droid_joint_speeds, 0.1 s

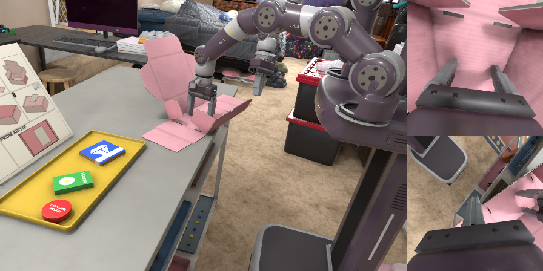R joints 7 2 51 102 40 36 -5, 354 -143 902, -2 38 -93, 60 74 29, 0. L joints -23 57 20 55 0 48 -84, 540 -15 821, 0 0 -100, 95 -30 0, 80. Torso joints 691. Base. Camera 287 980 1283, 20 -86 -47, -96 -27 10

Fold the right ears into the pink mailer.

[0.28, -0.14, 0.29, -0.05, 0.22, 0.10, -1.03, 1.00, 0.00, 0.10, -0.01, -0.06, 0.00, -0.02, 0.00, 0.15, 0.000, 0.000, 0.000, 0.00]
